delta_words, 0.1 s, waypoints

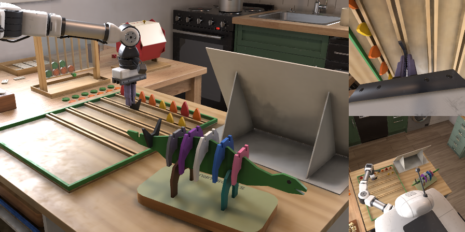R -147 449 1257, -1 100 0, -67 -1 -74, 5. Base. Camera 487, 0 37 93, 100 0 0

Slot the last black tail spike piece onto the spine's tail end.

R right 0 cw 1 close 5 B500500500
